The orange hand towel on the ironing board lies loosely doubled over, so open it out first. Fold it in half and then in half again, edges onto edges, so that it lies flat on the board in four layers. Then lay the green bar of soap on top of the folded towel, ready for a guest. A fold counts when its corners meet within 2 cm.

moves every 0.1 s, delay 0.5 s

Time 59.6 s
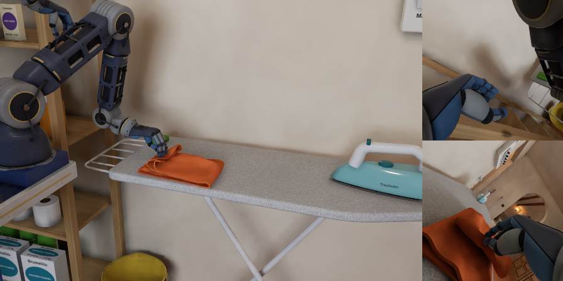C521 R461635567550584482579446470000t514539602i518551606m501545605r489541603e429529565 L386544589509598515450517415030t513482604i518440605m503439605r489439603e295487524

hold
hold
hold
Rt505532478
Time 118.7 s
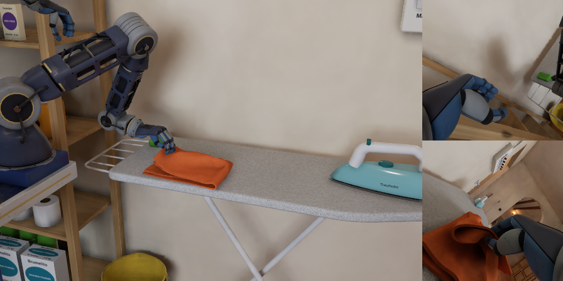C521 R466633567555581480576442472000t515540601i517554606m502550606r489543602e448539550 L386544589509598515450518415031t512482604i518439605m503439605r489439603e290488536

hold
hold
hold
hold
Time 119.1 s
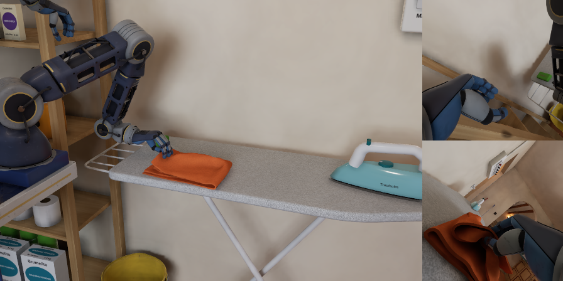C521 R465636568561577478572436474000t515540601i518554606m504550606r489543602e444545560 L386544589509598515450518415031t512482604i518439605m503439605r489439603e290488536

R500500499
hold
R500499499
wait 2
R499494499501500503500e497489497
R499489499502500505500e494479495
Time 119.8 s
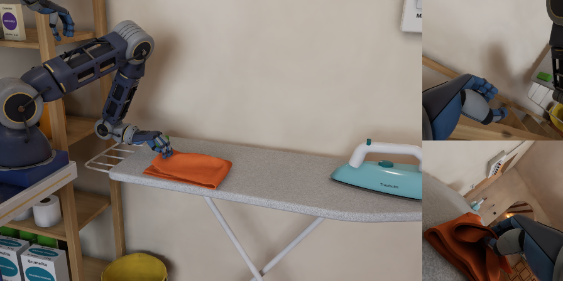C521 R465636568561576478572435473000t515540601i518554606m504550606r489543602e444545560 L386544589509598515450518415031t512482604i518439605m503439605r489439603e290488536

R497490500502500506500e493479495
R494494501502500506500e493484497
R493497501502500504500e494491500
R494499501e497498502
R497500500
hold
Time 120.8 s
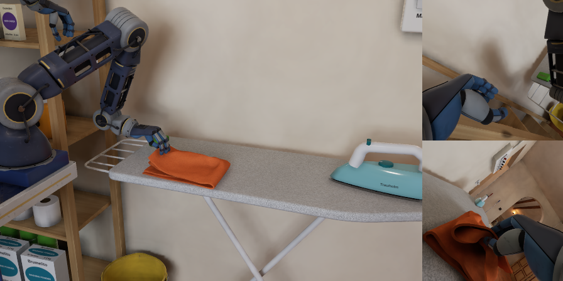C521 R462633569553583481578444471000t515540601i518554606m504550606r489543602e440536558 L386544589509598515450518415031t512482604i518439605m503439605r489439603e290488536

R498498500t500511495i499483494m499493496r500505500
R497498500t498492502i500495498m499500498r500508500
R497498500t497485503i500500499m499503499r500508499
R497497500t497482503i500502499m500505499r500509500
Rt497485502i500503499m500505500
R498498500t499490501i500506500m500506500r500507500
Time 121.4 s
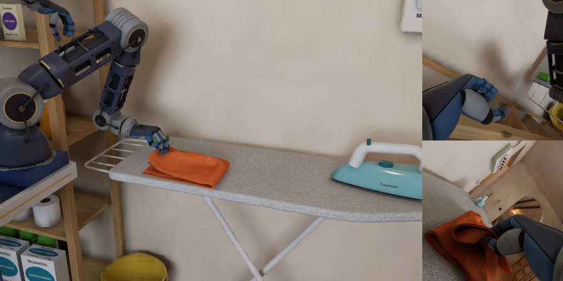C521 R462633569553583481578444471000t516540601i517554606m505550606r489544602e440536559 L386544589509598515450518415031t512482604i518439605m503439605r489439603e290488536

R497498500t500496500m500505500r500505500
R497498500t501497500i500506500m500506500r500506500
R497498500i500504500r500505500
R497498500t500495500i500506500m500505500r500506500
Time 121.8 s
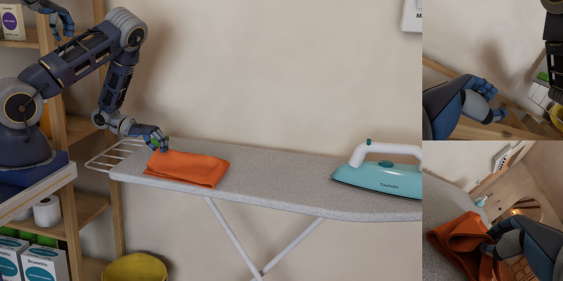C521 R461632569553583481578444471017t513524604i517554606m503554605r489554602e440536559 L386544589509598515450518415031t512482604i518439605m503439605r489439603e290488536

R497498500m500504500
R493499501
R488500503
R484500506501500504500
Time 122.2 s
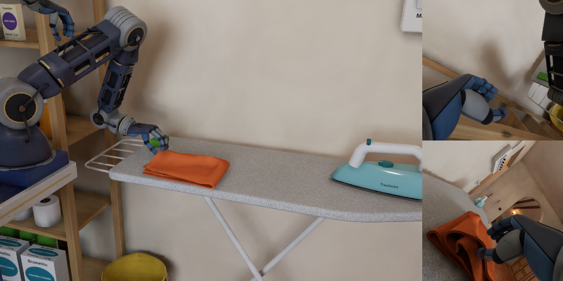C521 R460632570553583481578444471031t513518605i517561605m503561605r489561602e439535559 L386544589509598515450518415031t512482604i518439605m503439605r489439603e290488536

R481500508503500508500e499495498
R479498509504500510500e499492495
R479497508504500511500e497490494
R486498505503500507500e499493495
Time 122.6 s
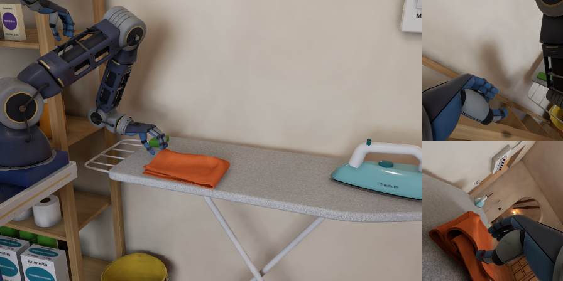C521 R457632570553583481578444471039t512513605i517565605m503566605r489566602e438535560 L386544589509598515450518415031t512482604i518439605m503439605r489439603e290488536

hold
hold
hold
R505505496498500496500t500496500i500504500m500504500r500504500
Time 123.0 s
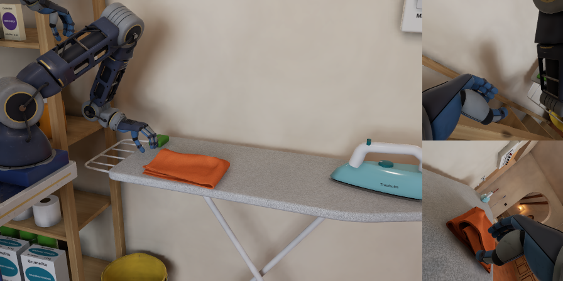C521 R450632574544588484583453469040t512513605i517566605m503566605r489566602e437533560 L386544589509598515450518415031t512482604i518439605m503439605r489439603e290488535

R509512493496500491500t500495500i500505500m500505500r500505500
R510515492497500490500t500495500i500505500m500505500r500506500
R509514492497500491500e497521517
R507512494497500493500e494515516
R504509496498500495500e492511514
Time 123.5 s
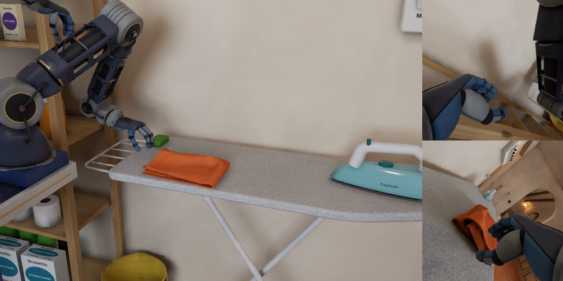C521 R446632575539591486585459468040t512513605i517566605m503566605r489566602e437532559 L386544589509598515450518415031t512482604i518439605m503439605r489439603e290488536

R502504497
hold
hold
hold
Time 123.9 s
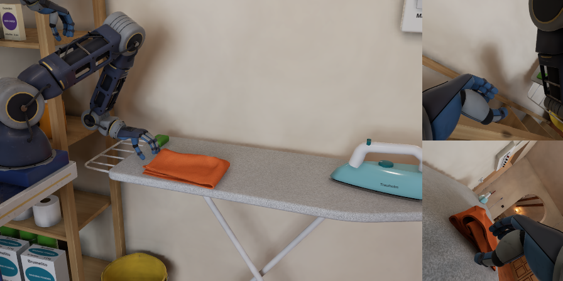C521 R451638572550584482579446471050t512508605i518571605m503571605r489572602e437541566 L386544589509598515450518415031t512482604i518439605m503439605r489439603e290488536

R507499501500500499500
R514499503500500498500r500498500
R515499503t501507500i500496500m500498500r500493500
R511499502t500503500m500496500r500496500
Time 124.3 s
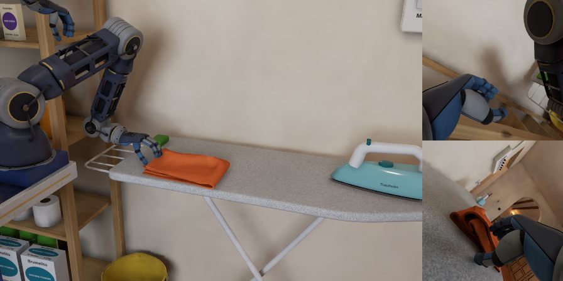C521 R452640571554582480577442472051t512508605i518571605m503571605r489572602e435544569 L386544589509598515450518415031t512482604i518439605m503439605r489439603e290488536

R506497501t501512498i500493499m500496499r500495500
R502495500t500502500i500497500m500496500r500498500
R500494498t501514497i500492499m500495499r500495500
R501494497t502526492i500484497m500491498r500494500
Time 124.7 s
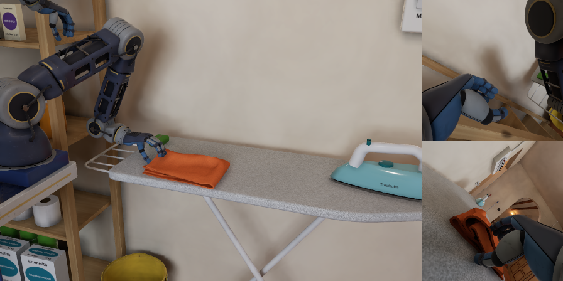C521 R456640572555581480576441472051t512508605i518571605m503571605r489571602e435544569 L386544589509598515450518415031t512482604i518439605m503439605r489439603e290488536

R503495497t503531489i500481496m500489498r500494500
R505497496t502518494i500488497r500494500
R507497495t500502501i500496500m500495500r500493500
R508497495t499497502i499497500m500498501r500493500
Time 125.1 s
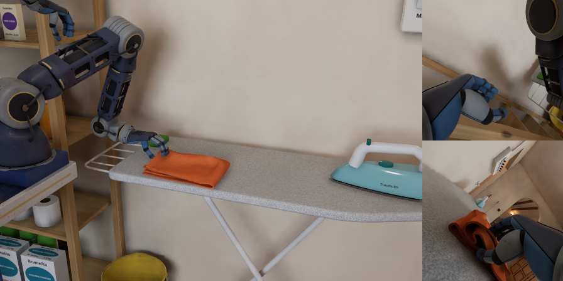C521 R459639573555581480576441472037t513516604i517565605m503567605r489566602e436542568 L386544589509598515450518415031t512482604i518439605m503439605r489439603e290488536

Rt499495503i500498500r500494500
R501499498t499494503i500498500m500499501r500496500
Rt499495503i500500501r500497500
Rt500496502
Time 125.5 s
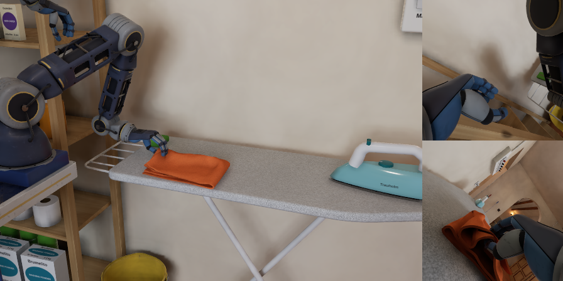C521 R461638572555581480576441472003t515538599i518552603m503556603r489558602e436540566 L386544589509598515450518415031t512482604i518439605m503439605r489439603e290488536

Rt500497501r500498500
Rr500498500
hold
R501496501t500499500
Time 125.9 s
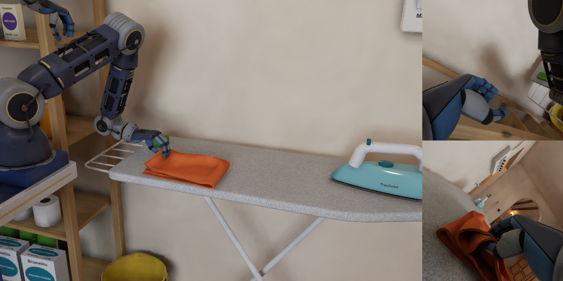C521 R463637571555581480576441472008t513532602i518551604m503554604r489551602e437539565 L386544589509598515450518415031t512482604i518439605m503439605r489439603e290488536

R502491505
R503490507t500499500
R503494508t500489501i500510501m500508501r501511500e500498498
R502499506
R501502502i500508500
Rr500506500
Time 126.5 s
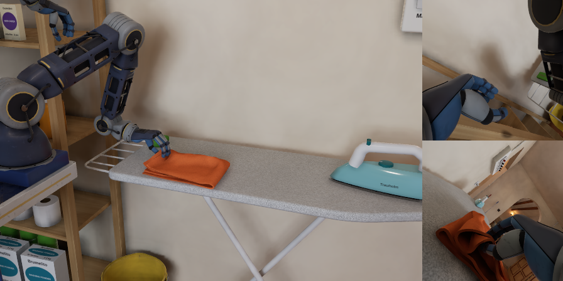C521 R463637571555581480576441472012t513529604i517552605m503554604r489548602e437539565 L386544589509598515450518415031t512482604i518439605m503439605r489439603e290488536

hold
hold
R499500499t500505500i500496500m500496500r500496500
R498500500t500507500i500495500m500494500r500495500
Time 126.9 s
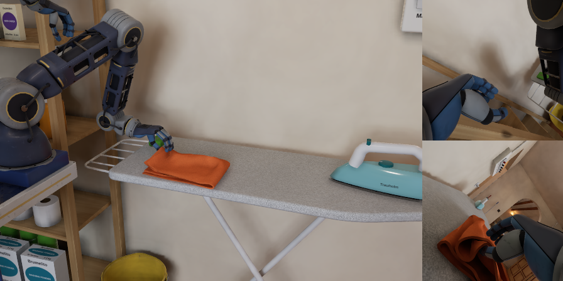C521 R464634574555581480576441472026t513521604i517559606m503560605r490556602e436537564 L386544589509598515450518415031t512482604i518439605m503439605r489439603e290488536

R498500500i500495500r500495500
R498501500t500505500i500495500m500494500r500494500
R497501500t500504500i500495500m500494500r500495500
R497500500t500505500i500495500m500494500r500494500
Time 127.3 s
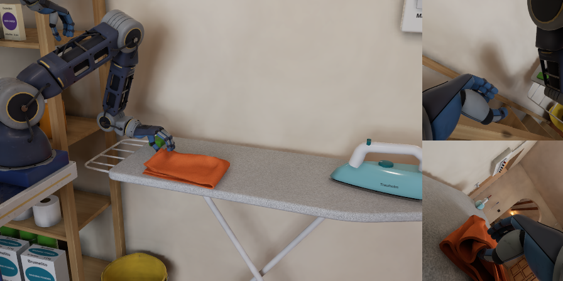C521 R464635574555581480576441472032t513517605i517562605m503562606r490562602e436538564 L386544589509598515450518415031t512482604i518439605m503439605r489439603e290488536

R498500500t500505500i500495500m500494500r500494500
R498500500t500505500i500495500m500494500r500494500
Rt500505500i500495500m500494500r500494500
Rt500506500i500494500m500494500r500494500
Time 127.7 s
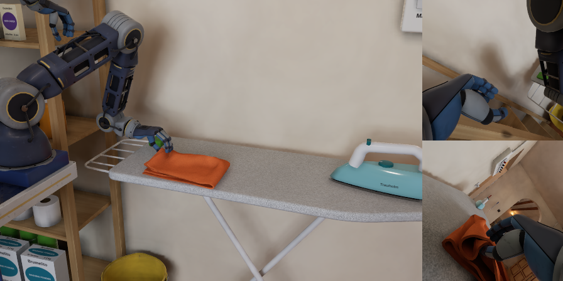C521 R464636575555581480576441472017t513525605i517555605m503554606r490555602e436538565 L386544589509598515450518415031t512482604i518439605m503439605r489439603e290488536

Rt500507499i500494499m500493499r500494500
Rt500509499i500493499m500492499r500494499
R501493502t500504498i500492498r500495499
R502487504m500496498
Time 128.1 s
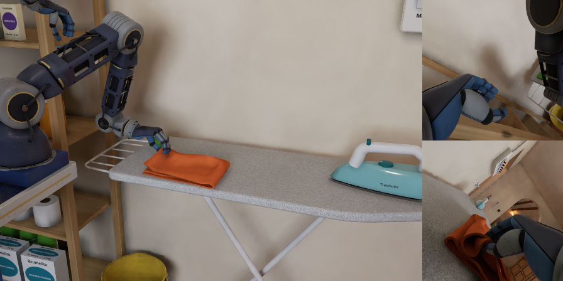C521 R463636575555581480576441472006t513530605i517549606m503547606r490548603e436539566 L386544589509598515450518415031t512482604i518439605m503439605r489439603e290488536

R503489506t500509498i500496499m501495498
R502496506t502527491i499489495m501491495
R500504504t505541480i498481490m502487492
R499510500499500500500t507549468i497474484m503483489
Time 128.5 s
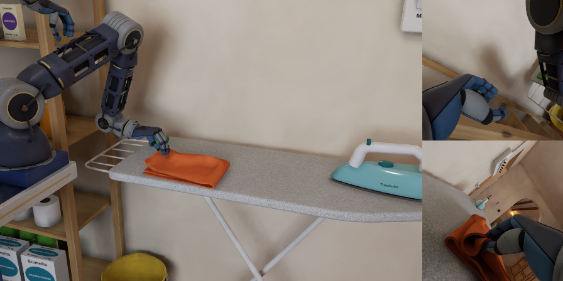C521 R463636575555581480576441472003t512529606i518546606m503544608r490540602e436539566 L386544589509598515450518415031t512482604i518439605m503439605r489439603e290488536

R497512495499500498500i497474485
R494512490498500495500
R493511486498500493500
R492510485498500494500
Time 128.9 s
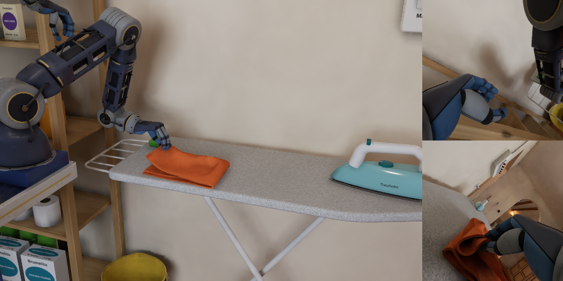C521 R464633578555581480576441472001t513530606i519545606m502542607r490538602e435536565 L386544589509598515450518415031t512482604i518439605m503439605r489439603e290488536

R495506490i498473485
R498501496499500499500t507546469
hold
hold
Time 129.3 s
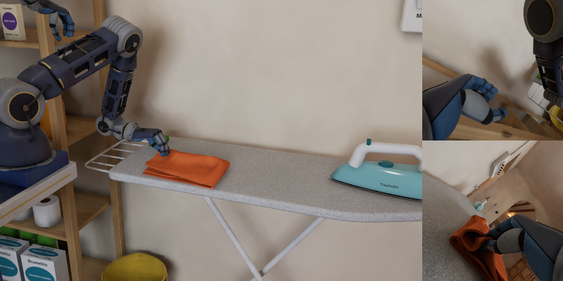C521 R462638575559577478573437473000t513531606i518545606m502542607r490538602e435542568 L386544589509598515450518415031t512482604i518439605m503439605r489439603e290488536

hold
hold
hold
hold
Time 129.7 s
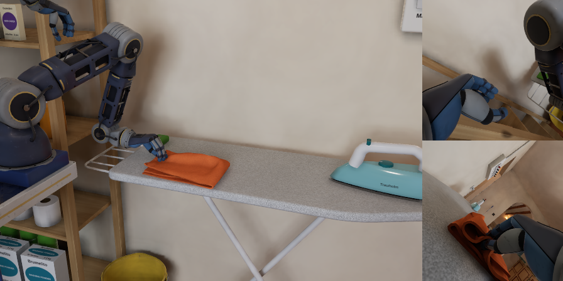C521 R461640572563574477570433474000t513532606i518546606m502542607r490538602e434547571 L386544589509598515450518415031t512482604i518439605m503439605r489439603e290488536

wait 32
R500493500
R501488502
R502491505
R502496506
R501503504
R500507501t506545470m503483490
R501504499t504536479i498479489m502488492r499503501
R502499498t501518492i499491495m501497496r500506501
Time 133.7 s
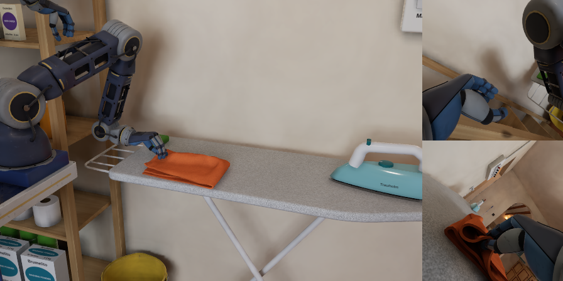C521 R461638573563574477570433474000t513532606i518546606m502542607r490538602e434544571 L386544589509598515450518415031t512482604i518439605m503439605r489439603e290488536

R502497498t499497499i500505499m500508498r500511501
R502497498t498499499i499501499m500504498r500507500
R502497498t499490499i500508499m501511499r500512500
R502496498t499492499i500505499m501507499r500506499
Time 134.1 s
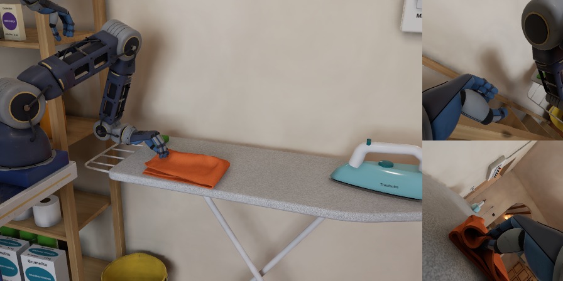C521 R462639575563574476570433474000t513532606i518546606m502542607r490538602e433545571 L386544589509598515450518415031t512482604i518439605m503439605r489439603e290488536

R502496498t500488499i500509499m500510499r500509500
R502497498t500494500i500505500m500505500r500506500
R502497499t500494501i500506501m500506501r500508500
R502497499t500494501i500507501m500506501r500508500
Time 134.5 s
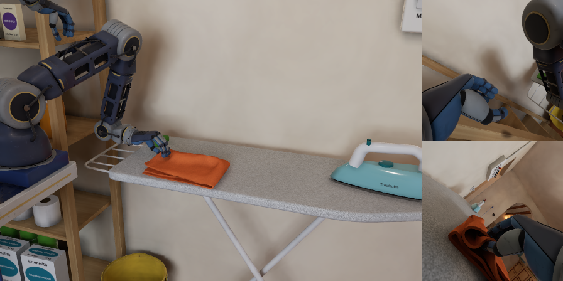C521 R463638574563574476570433474005t513531605i518549606m503548605r489547603e434545571 L386544589509598515450518415031t512482604i518439605m503439605r489439603e290488536

R502497498
R502497498
hold
hold
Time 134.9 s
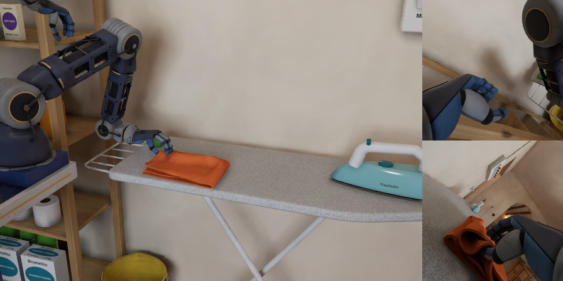C521 R464637574563574476570433474023t512521604i518556605m504557604r489556602e434544570 L386544589509598515450518415031t512482604i518439605m503439605r489439603e290488536

hold
R498500496
R496502492
R494502488
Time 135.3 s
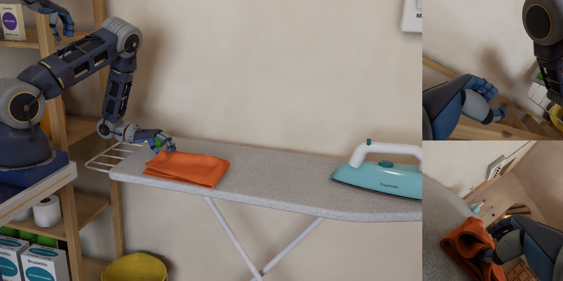C521 R465636573563574476570433475036t512515605i518564606m504564605r489564602e434543569 L386544589509598515450518415031t512482604i518439605m503439605r489439603e290488536

R493501485
R493501484
R492501483
R492501483t500499500e497501503
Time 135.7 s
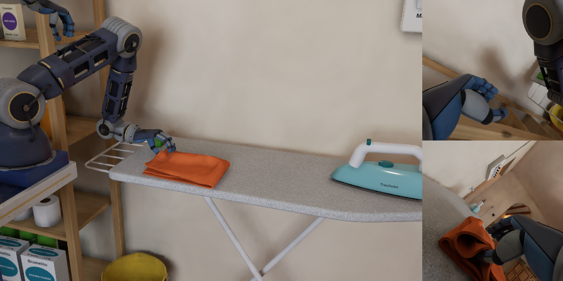C521 R465636572563574477570433474037t512515605i518564606m504564605r489565602e434543569 L386544589509598515450518415031t512482604i518439605m503439605r489439603e290488536

R493500484e491499507
R495499490e492499506
R498499496
Rt499499499
